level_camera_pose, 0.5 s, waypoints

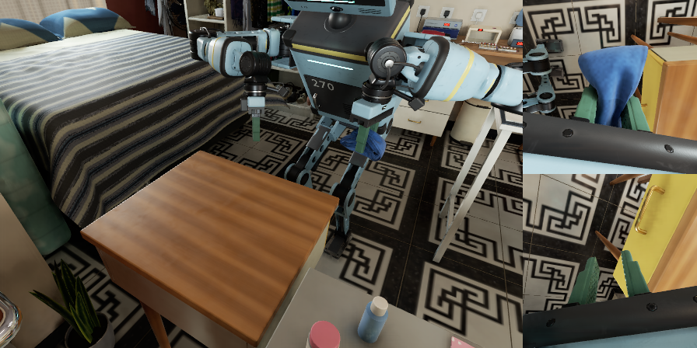R -13 434 809, 1 95 -30, 5 -30 -95, 30. L 258 365 637, -1 100 0, -74 0 -67, 26. Base. Camera 620, 0 58 81, 100 -1 0
R497609452501595470505470405030 L564591409499600500426500433026 B500500500

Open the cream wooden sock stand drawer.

R507625433478585453464448422027 L567591408500600500429500429025
